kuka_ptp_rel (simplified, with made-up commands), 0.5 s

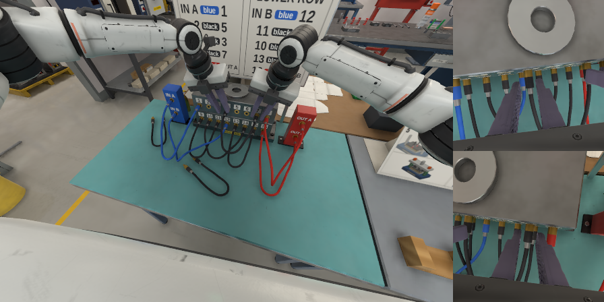R joints 86 17 -80 76 74 -80 67, 605 -22 1010, 31 17 -93, -11 -97 -21, 25. L joints 106 29 -111 78 107 -58 41, 614 111 1012, 26 -27 -93, -10 -96 25, 25. Torso joints 403. Base. Head 10 52. Camera 144 13 1365, 61 11 -79, 17 -98 0

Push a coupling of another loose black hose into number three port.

R: PTP_REL {A1 1.98, A2 6.22, A3 1.67, A4 12.30, A5 1.99, A6 -5.81, A7 3.68}
L: PTP_REL {A1 10.74, A2 4.55, A3 -5.65, A4 18.01, A5 -7.30, A6 -3.61, A7 24.37}
SET_torso({t1 1.6})
